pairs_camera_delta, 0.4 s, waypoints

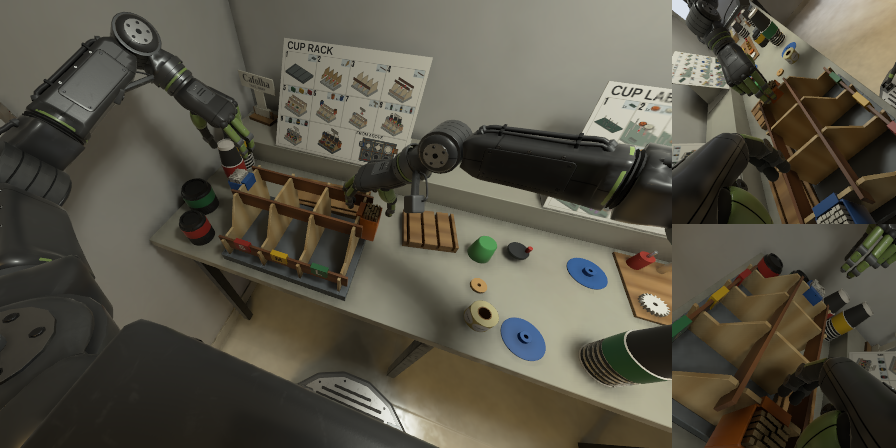R 77 -40 580, 6 50 87, -93 -29 23, 71, tips 15 4 125, 24 90 126, 6 90 126, -9 40 66, -21 39 60. L -241 -174 581, 4 50 87, -94 -27 20, 71, tips 15 -3 125, 24 -90 125, 6 -90 125, -10 -40 66, -21 -39 59. Base. Head 20 52. Camera 600, 0 -61 -79

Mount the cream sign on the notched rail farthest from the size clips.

R: position x=+0 y=-34 z=-43 rotation rx=+0.5 ry=-0.4 rz=+0.3 grip=+1 thumb thumb_x=-1 thumb_y=-1 thumb_z=+0 index index_x=+0 index_y=+0 index_z=+0 middle middle_x=+0 middle_y=+0 middle_z=+0 little little_x=+0 little_y=+0 little_z=+0 | L: position x=+1 y=+0 z=+0 rotation rx=+0.5 ry=-0.1 rz=-0.6 grip=+1 thumb thumb_x=+0 thumb_y=+1 thumb_z=+0 index index_x=+0 index_y=-1 index_z=+0 middle middle_x=+0 middle_y=-1 middle_z=+0 ring ring_x=+0 ring_y=+0 ring_z=+0 little little_x=+1 little_y=+0 little_z=-1 | base forward=+0 left=+0 turn_left=+0.0 | head pan=-1.0 tilt=-0.2
